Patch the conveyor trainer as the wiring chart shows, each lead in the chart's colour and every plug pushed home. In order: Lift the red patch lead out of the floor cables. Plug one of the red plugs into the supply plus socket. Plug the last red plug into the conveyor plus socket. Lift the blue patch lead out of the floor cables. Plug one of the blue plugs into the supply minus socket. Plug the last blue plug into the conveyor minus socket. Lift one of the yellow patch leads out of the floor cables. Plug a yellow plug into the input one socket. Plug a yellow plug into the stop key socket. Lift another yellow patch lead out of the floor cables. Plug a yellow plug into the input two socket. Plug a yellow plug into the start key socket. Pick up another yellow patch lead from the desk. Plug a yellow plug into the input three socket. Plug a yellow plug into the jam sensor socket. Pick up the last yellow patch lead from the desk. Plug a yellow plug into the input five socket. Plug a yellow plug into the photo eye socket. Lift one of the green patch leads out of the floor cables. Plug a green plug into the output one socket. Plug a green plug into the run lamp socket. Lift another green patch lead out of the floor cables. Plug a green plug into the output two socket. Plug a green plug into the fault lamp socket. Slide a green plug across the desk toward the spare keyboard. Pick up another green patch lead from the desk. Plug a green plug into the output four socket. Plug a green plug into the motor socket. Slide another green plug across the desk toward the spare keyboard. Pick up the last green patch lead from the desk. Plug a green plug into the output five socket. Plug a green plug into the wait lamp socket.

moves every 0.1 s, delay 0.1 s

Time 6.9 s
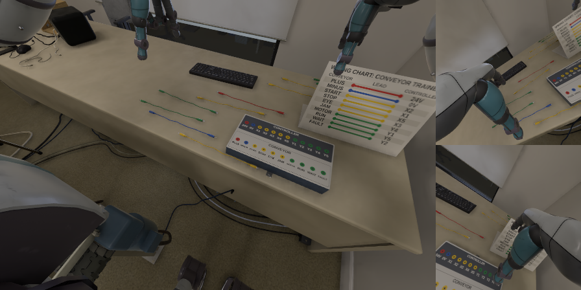C555 R579554359500600500545500590085t521486652i521629653m508554594e630565264 L460549368500600501454500411085t522514652i522371653m508446593e353553319 E527555

hold
hold
hold
hold
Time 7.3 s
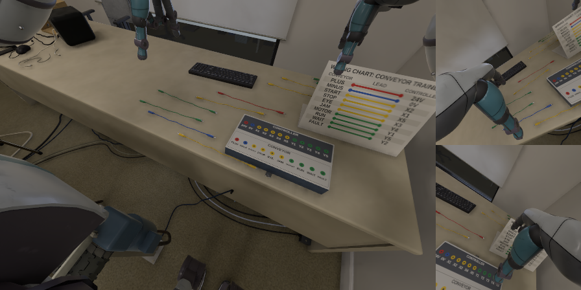C555 R579554359500600500545500590085t521486652i521629653m508554594e630565264 L460549368500600500454500411085t522514652i522371653m508446593e353553319 E527555

hold
hold
hold
hold
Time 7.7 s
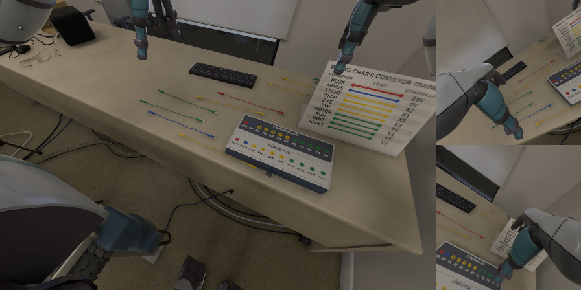C555 R579554359500600500545500590085t521486652i521629653m508554594e630565264 L460549368500600500454500411085t522514652i522371653m508446593e352553319 E527555

hold
R504501498500498500500t500501500i500495502e506498493 L500498500t500499500i500505501
R510503495500496500500t500504501i500489502e513494485 L500496500t500496501i500511502
R519506490500493500500t500507501i500486501e524488470 L501495500t500493502i500513502
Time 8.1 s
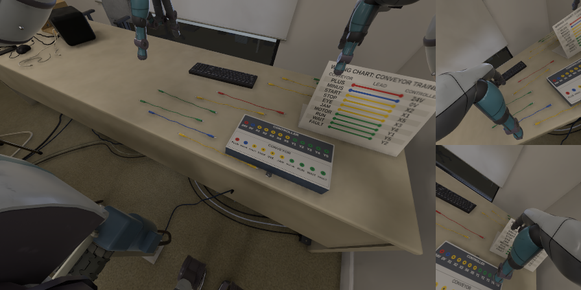C555 R580554359500600500543500590083t522487652i521627654m508554594e632564261 L460548368500600500454500411083t522513652i522374653m508446593e353553319 E527555

R527509485500490500500t500509501i500487500e531484458 L501495499t500491501i500513501
R536511479500487501500t500510501i500490500e532493448 L500496499t500490500i500511500
R542513476500484501500t500510500i500490500e527505445 L500497499t500490500i500511500
R545514475501483501500t500511500i500490495e523510443 Lt500490500i500510494
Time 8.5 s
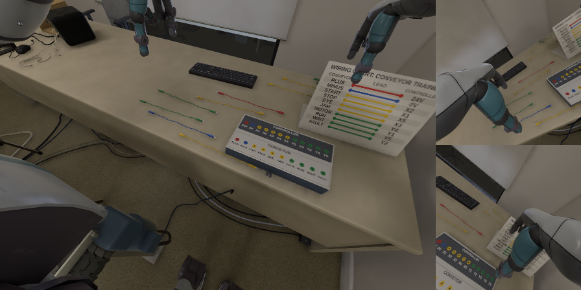C555 R590558353501600499531500595065t522497653i522611654m508554594e641560248 L460547368500600500454500411065t522503654i522389655m508446593e354553320 E527555

R544515476500483501500t500511500i501490489e518510448 Lt500490500i501510489
R539514479500485501500t500509498i502491484e512514456 Lt500490498i502509484
R532510483500487500500t500509492i502491486e507511467 Lt500491493i503509486
R523507488500491500500t501511485i502491492 Lt501490486i502509492
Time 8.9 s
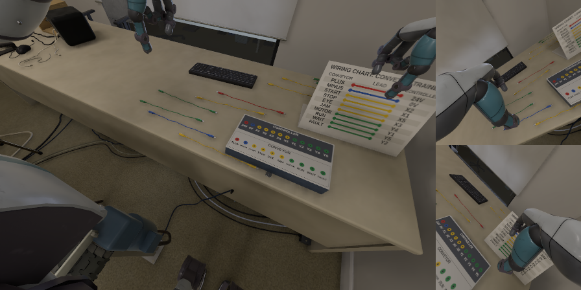C555 R609564343500600500505500600042t522512652i523594640m508554594e649565224 L460546368500600500454500411042t522488652i524406640m508446593e354553320 E527555

R514504492500495500500t502510482i501491497 Lt502490482i501509497
R506503496t502509488 Lt502491487i501505500
Rt501508494i501495500 Lt501491493i501505500
Rt500509498i500496500 Lt500490498i500504500
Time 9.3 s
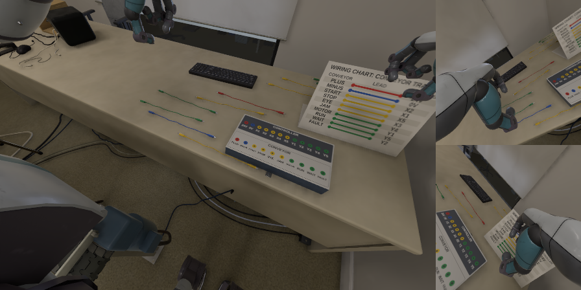C555 R614566340500600501499499600024t524525634i525585635m508554593e650566220 L460547368500600500454500411024t524475634i526415635m508446593e354553320 E527555

Rt500508499i500497500 Li500503500
Rt500503500 Lt500497500
Rt500501500 L500500500t500499500
Rt500502500 Lt500498500
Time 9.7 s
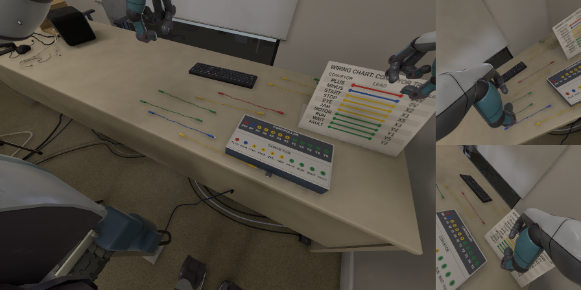C555 R614566340500600500499500600014t524533633i526581635m508554593e650566220 L460547368500600500454500411015t524467633i526418635m508446593e354553320 E527555

Rt500499500i500498500m500500499 Lt500501500i500502500
Rt501502499i501496499m500500497 L502501502t500498499i500504499m500500498
Rt500501500i500501500m501500500 L506503504499502499500t500498500i500501500m500500501
Ri500502500m500500501 L512505506499503498500t500498500i500499500m500500501e506504506
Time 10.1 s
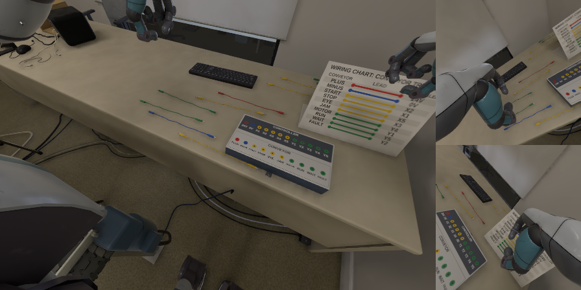C555 R614566340500600500499500600012t524535633i526579635m509554592e650566220 L461547369500600500453500412012t524465633i526421635m508446592e355554321 E527555

L517507508499504498500e509503509
L522508510499505498500e514504513
L528509511498506497500e516505515
L533511512498507497500e519504517
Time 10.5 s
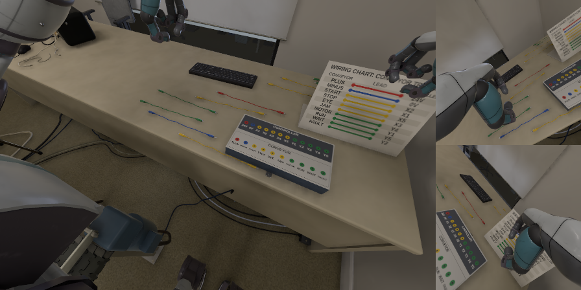C555 R614565340500600500499500600012t524535633i526581635m508554593e650566220 L469549372502600498448500415011t524464633i526419635m508446593e358556324 E527555

L537512513499508497500e520503518
L541512513499509497500e523501520
L544512513499509498500e526499522
L546512512500509498500e526497521
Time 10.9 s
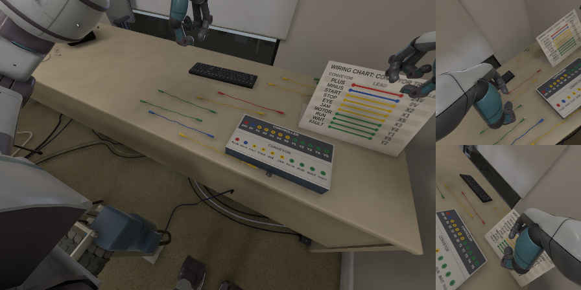C555 R614565340500600500499500600012t524535633i526581635m508554593e650566220 L485554377505600495438499421012t524464633i526419635m508446593e367557333 E527555

R501500500 L548513510501509499500e528495521
L548512509501509499500e527493520
L546511508502509500500e529490520
L543511507502508500500e525490517
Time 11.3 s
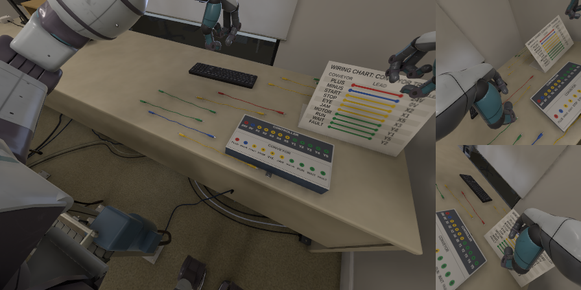C555 R614566340500600500499500600012t524535633i526581635m508554593e650566220 L504559381504600494428499430012t524464633i526419635m508446593e380555342 E527555

L540510505503508500500e524488515
L536509504503507501500e521487513
L531508504503506501500e519487511
L525507503503505501500e517489509
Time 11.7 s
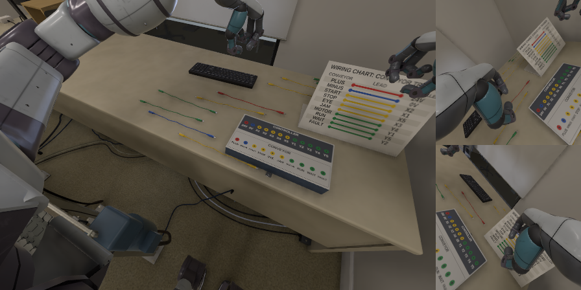C555 R614565340500600500499500600012t524535633i526581635m508554593e650566220 L520563383502600497421499439012t524464633i526419635m508446593e391550349 E527555

L519505503502503501500e513491507
L514504502502502500500e510493505
L508502502501502500500e504495502
L503501500501501500500
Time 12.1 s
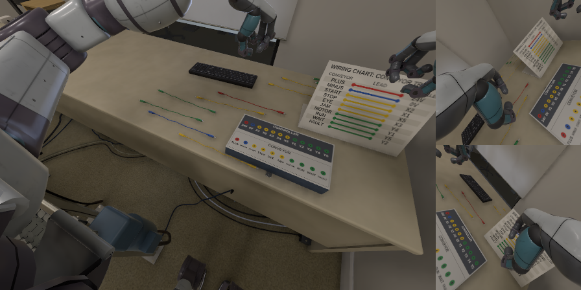C555 R614565340500600500499500600012t524535633i526581635m508554593e650566220 L528565384500600500418499443012t524464633i526419635m508446593e398545352 E527555

L501500500
hold
hold
hold
E488495
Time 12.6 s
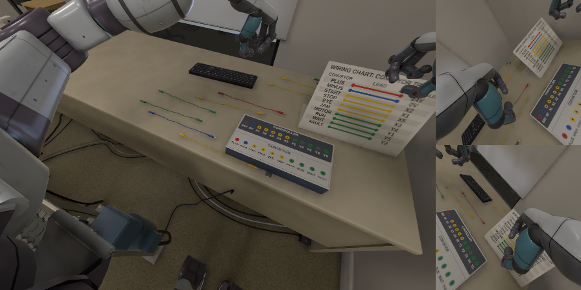C555 R614566340500600500499500600012t524535633i526581635m508554593e650566220 L528566384500600500418500443012t524464633i526419635m508446593e398545353 E527555

E462485
E430473
E409464
E408464
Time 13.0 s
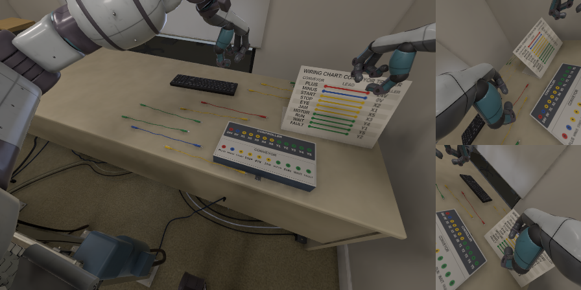C552 R595567357500600500482500598012t524535633i526581635m508554593e650567244 L502567386500600500429500430012t524464633i526419635m508446593e379546333 E517552

E430473
hold
hold
hold
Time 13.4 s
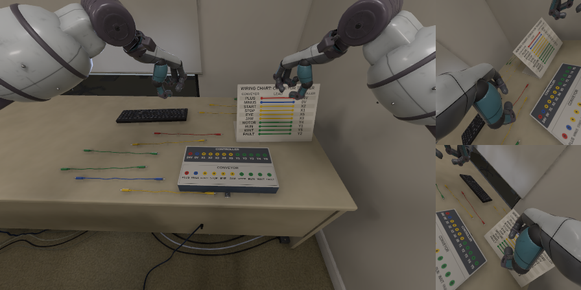C545 R555569378500600500455500589012t524535633i526581635m508554593e640569286 L458569380500600500452500412012t524464633i526419635m508446593e355549294 E500545

hold
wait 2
R500501500
R500505499499499501500 L499504502500499500500
R501511497498498502500 L497509506500498500500
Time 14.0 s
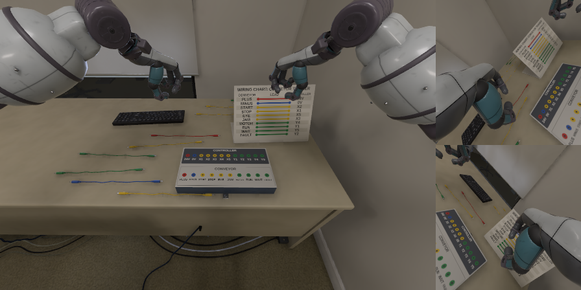C545 R554569379500600500454500589012t524535633i526581635m508554593e640569287 L457569380500600500453500412012t524464633i526419635m508446593e355549293 E500545

R502521493497497505500 L494519512500496500500
R503531490496497507500 L491527517500494500500
R503541487495496508500 L488536521500492500500
R503546486494495510500 L486540525500491500500
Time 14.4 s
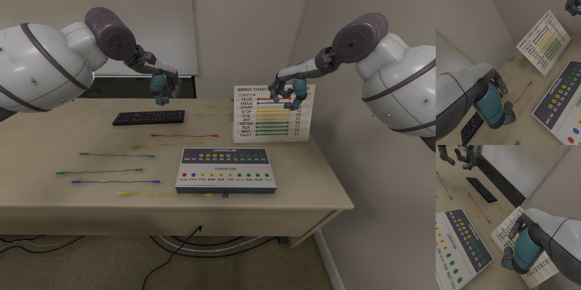C545 R554579375493600495450500587012t524535633i526581635m508554593e642574282 L454578385500600500459500409012t524464633i526419635m508446593e355552293 E500545

R504545487494495510500 L485543527500490500500e503514501
R503540488495496508500 L485544527501490500500e504513502
R502528491496497506500 L485544527501490501500
R501518494497498504500 L485544527501490501500
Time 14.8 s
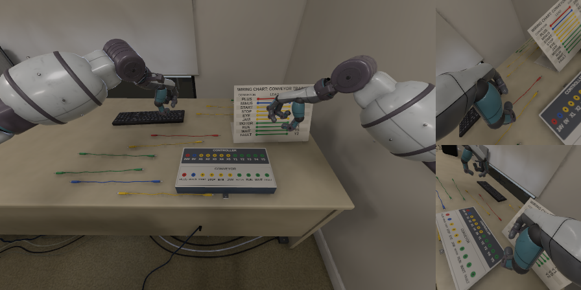C545 R555597369480597487444500583012t524535633i526581635m508554593e646583270 L447597398500600499473499404012t524464633i526419635m508446593e357559294 E500545

R501509498 L485543527501489500500
R500504499 L485544527501489500500
L484544527501490500500e511515506
L485544527501490500500e512514507
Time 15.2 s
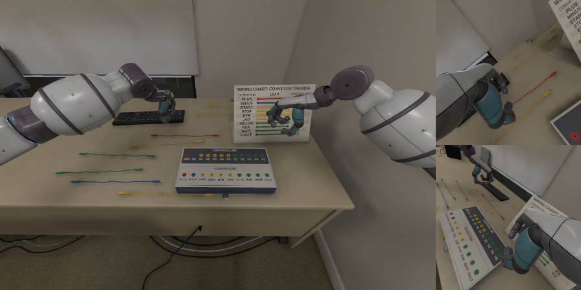C545 R555600368479597485444501583012t524535633i526581635m508554593e647583269 L442615409501600499488499401012t524464633i526419635m508446593e362567297 E500545

L485543526501490501500
L486544525501490501500
L487544523501491501500
L490543519501493500500
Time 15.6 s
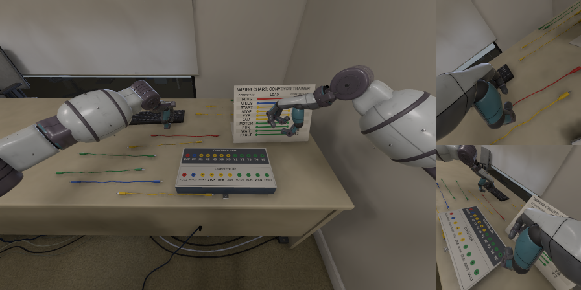C545 R555600368479597485444501583012t524535633i526581635m508554593e647583269 L436633420500600499502499400012t524464633i526419635m508446593e369574300 E500545

L493539513501495500500e511514504
Re502498499 L496532507
L498522503502499501500
L500514501
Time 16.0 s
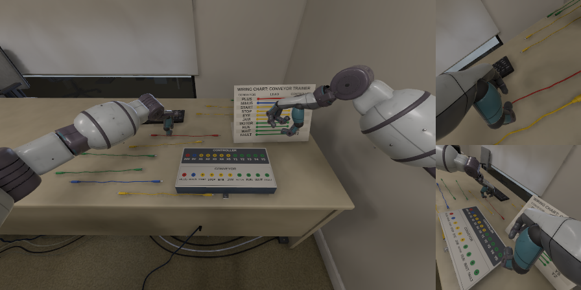C545 R555599368479597485444501583012t524535633i526581635m508554593e647583269 L434647424500600500506500400012t524464633i526419635m508446593e372579301 E500545

L500506500
hold
hold
hold
hold
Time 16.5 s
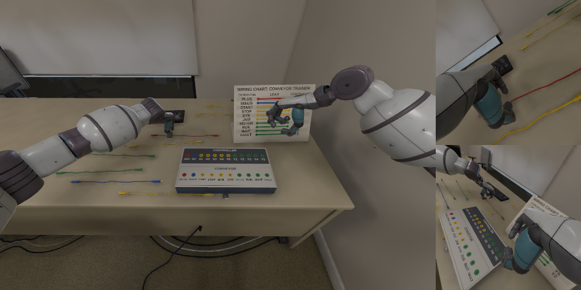C545 R555599368479597485444501583012t524535633i526581635m508554593e647583269 L434648424500600501506501400012t524464633i526419635m508446593e373580301 E500545

L500501500
L500503501
L500505501
L500505501499499500500
L500505501
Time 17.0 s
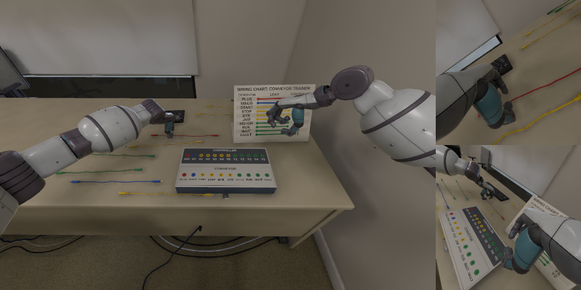C545 R555599368479597485444501583012t524535633i526581635m508554593e647583269 L434650424500600500507500400012t524464633i526419635m508446593e373580301 E500545

L500505501
L500505501
L500505501
L500505501
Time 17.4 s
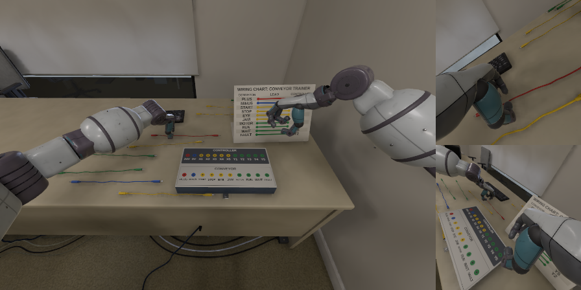C545 R555599368479597485444501583012t524535633i526581635m508554593e647583269 L434652425500600500507500400012t524464633i526419635m508446593e374581302 E500545

L500505501
L500505501
L500505500
L500505500
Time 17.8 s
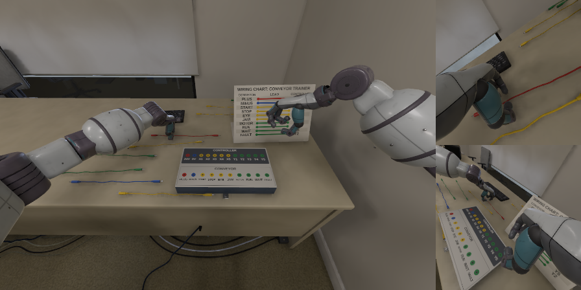C545 R555599368479597485444501583012t524535633i526581635m508554593e647583269 L434654425500600500507500400012t524464633i526419635m508446593e375582302 E500545

L501504500
L501504500
L500505500
L499505500
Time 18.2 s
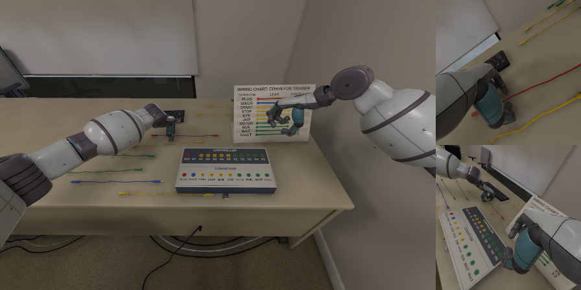C545 R555599368479597485444501583012t524535633i526581635m508554593e647583269 L434656425500600500507500400012t524464633i526419635m508446593e375583301 E500545

L499505500
L500506500
L500500500
Li499498502
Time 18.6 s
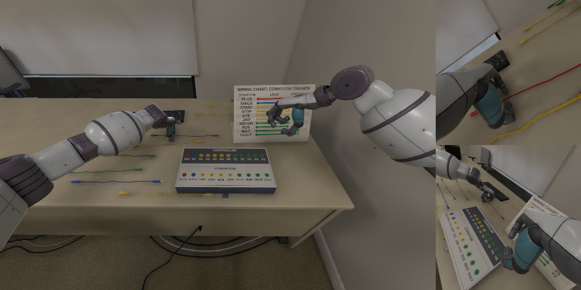C545 R555599368479597485444500583012t524535633i526581635m508554593e647583269 L434656425500600500507500400011t524465633i526420634m508446593e376584302 E500545

hold
Li500499501
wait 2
Lt500499500i500501500
Lt500495500i500505500
hold
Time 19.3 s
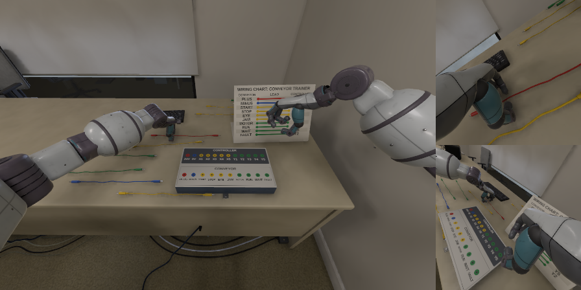C545 R555599368479597485444500583012t524535633i526581635m508554593e647583269 L434656425500600500507500400011t524464633i526419635m508446593e376584301 E500545

L500501499i501505500
Li501505500
Lt500499500
Lt500498500i500504500
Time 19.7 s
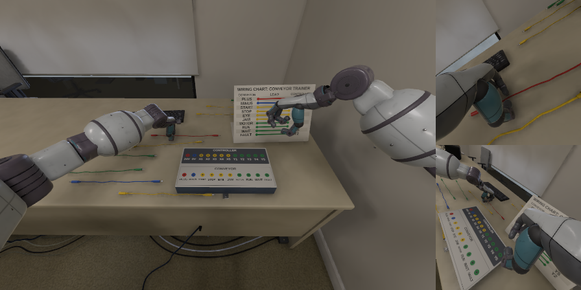C545 R555599368479597485444501583012t524535633i526581635m508554593e647583269 L434656425500600500507500400003t524460633i527426635m508446593e375584301 E500545

Lt500497500i500504500
Lt500496500i500504501
Lt500496500i500504501
Lt500496500i501504500
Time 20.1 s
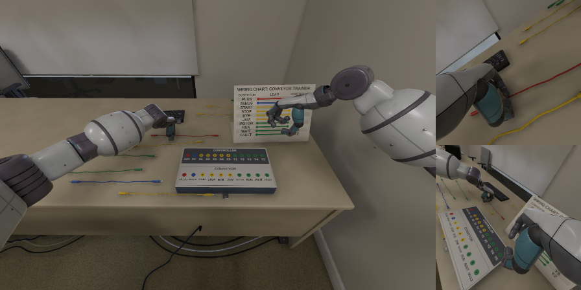C545 R555599368479597485444501583012t524535633i526581635m508554593e647583269 L434656425500600500507500400000t524457633i527431635m508446593e375584301 E500545

Lt500496500i501505500
Lt500496500i501505499
L500501500t500496500
Lt500495500i500503499
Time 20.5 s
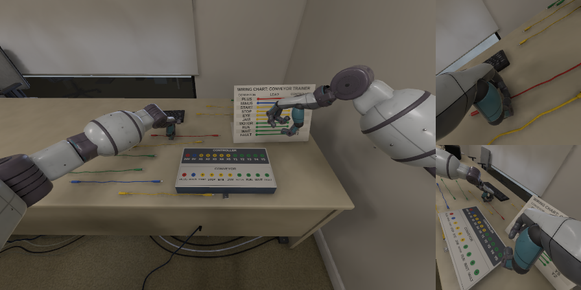C545 R555599368479597485444501583012t524535633i526581635m508554593e647583269 L434656425500600500507500400000t524452634i528436635m508446593e375584301 E500545

Lt500499499i500501499
Lt500497498i500504498m500500498
Lt501496497i501505497m500501496
hold
Lm500500496
Lm501500496
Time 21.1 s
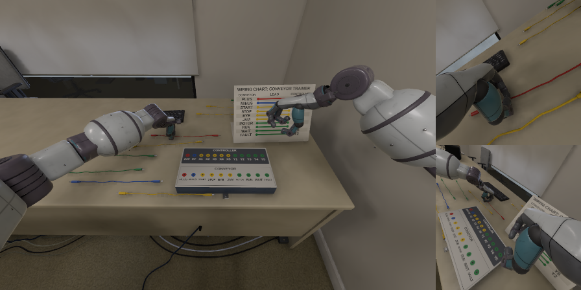C545 R555599368479597485444501583012t524535633i526581635m508554593e647583269 L434656425500600500507500400000t524452634i528436635m508447589e375584301 E500545

L500499500m501500496
L501495500m500500496
L502490501m500500496
L504483501500501500500m500500496
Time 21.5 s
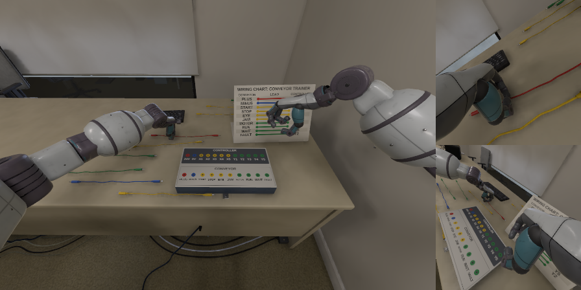C545 R555599368479597485444501583012t524535633i526581635m508554593e647583269 L434655425500600500507500400000t524452634i528436635m509446584e375583301 E500545

L506478501500502500500m500500497
L508471501500503500500m500499497
L509467501500504500500
L511461501500505500500m500498499e497482506
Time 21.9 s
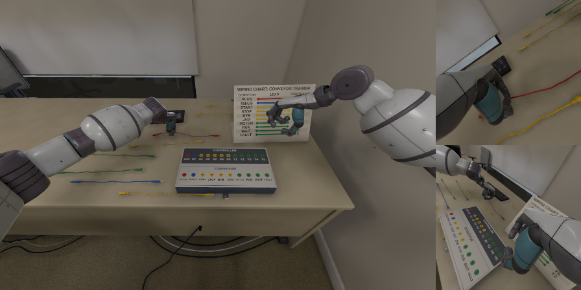C545 R555599368479597485444501583012t524535633i526581635m508554593e647583269 L436647425500600500505500400000t524452634i528436635m509446580e375581302 E500545

L513456502499505500500e498479507
L515450502499505499500e500478508
L517448502500506499500e502480509
L518446502500506500500e503478510
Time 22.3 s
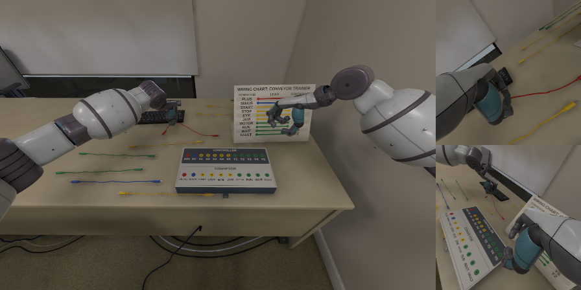C545 R555599368479597485444501583012t524535633i526581635m508554593e647583269 L441629425500600500498500400000t524452634i528436635m509444579e374573305 E500545

L518447501499507500500e505478511
L518445502499507500500e506477511
L518446501500507500500e507477511
L519448497500507500500e506478509
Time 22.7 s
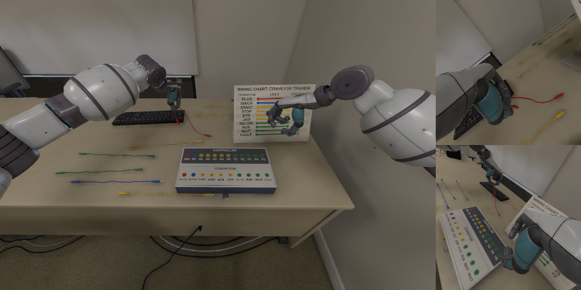C545 R555599368479597485444501583012t524535633i526581635m508554593e647583269 L450604426500600500487500401000t524452634i528436635m509444579e376561310 E500545

L519450494500506500500e505480507
L520453489499506499500e504482506
L520456484499507499500e501481504
L520458479500507500500
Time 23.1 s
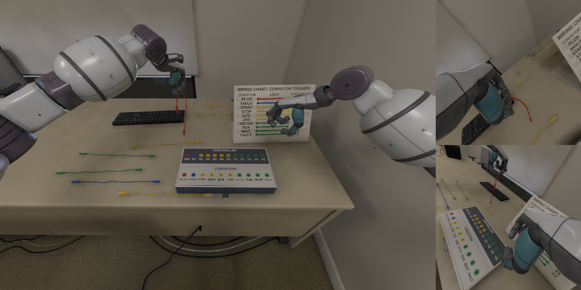C545 R555600368479597485444501583012t524535633i526581635m508554593e647583269 L457586423500600500479500402000t524452634i528436635m509444579e377555312 E500545

L521461474500507500500
L522464468499507500500
L521467464499507500500
L522469460499506500500e493487496
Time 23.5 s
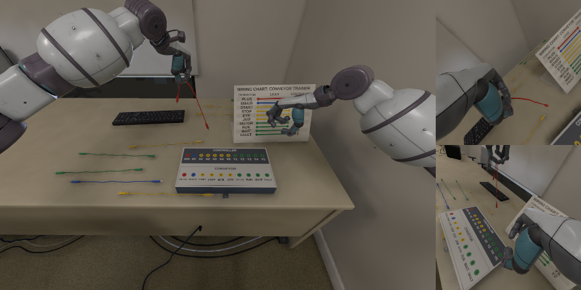C545 R555599368479597485444501583012t524535633i526581635m508554593e647583269 L466568411500600500468500405000t524452634i528436635m509444579e376548312 E500545

L522471457499506499500e493486496
L523471456499507500500
L523472456499507500500
R499500500 L523472455499507500500
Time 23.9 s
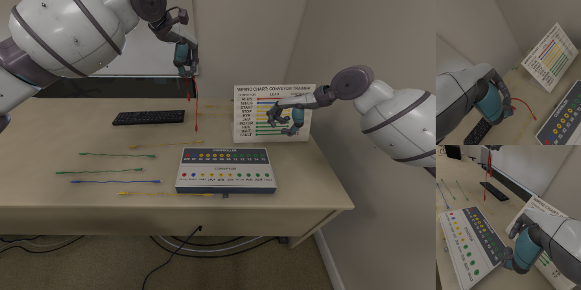C545 R555599368479597485444500583012t524535633i526581635m508554593e647583269 L475556393500600501459500409000t524452634i528436635m509444579e374543311 E500545

R496500499 L523472455499507499500
R487499497500500501500 L523472456499507499500e503485502
R478498495499500501500 L522474458499506500500e503482502
R467498492499500502500 L519475461499506500500
